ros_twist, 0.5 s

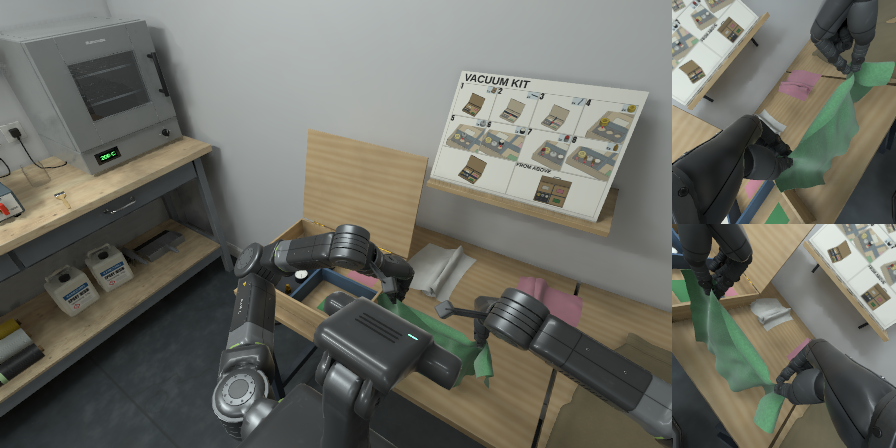R 426 -68 247, 0 0 -100, 93 37 0, 0, tips 14 39 126, 16 52 126, 7 45 63, -10 43 56, -22 42 51. L 426 123 248, 1 0 -100, -91 41 -1, 0, tips 15 -44 124, 21 -51 126, 2 -46 125, -12 -47 122, -27 -49 109. Base. Camera -95 -133 903, 62 50 -60, 59 -81 -6

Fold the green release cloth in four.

right_twist: {linear: {x: 0.007, y: 0.001, z: -0.051}, angular: {x: 0.00, y: 0.00, z: 0.00}}
right_gripper: {position: 0.000}
right_thumb: {thumb_x: 0.000, thumb_y: 0.000, thumb_z: 0.000}
right_index: {index_x: 0.000, index_y: 0.000, index_z: 0.000}
right_middle: {middle_x: 0.000, middle_y: 0.000, middle_z: 0.000}
right_ring: {ring_x: 0.000, ring_y: 0.000, ring_z: 0.000}
right_little: {little_x: 0.000, little_y: 0.000, little_z: 0.000}
left_twist: {linear: {x: 0.009, y: 0.002, z: -0.050}, angular: {x: 0.00, y: 0.00, z: 0.00}}
left_gripper: {position: 0.000}
left_thumb: {thumb_x: 0.000, thumb_y: 0.000, thumb_z: 0.000}
left_index: {index_x: 0.000, index_y: 0.000, index_z: 0.000}
left_middle: {middle_x: 0.000, middle_y: 0.000, middle_z: 0.000}
left_ring: {ring_x: 0.000, ring_y: 0.000, ring_z: 0.000}
left_little: {little_x: 0.000, little_y: 0.000, little_z: 0.000}
cmd_vel: {linear: {x: 0.000, y: 0.000}, angular: {z: 0.000}}
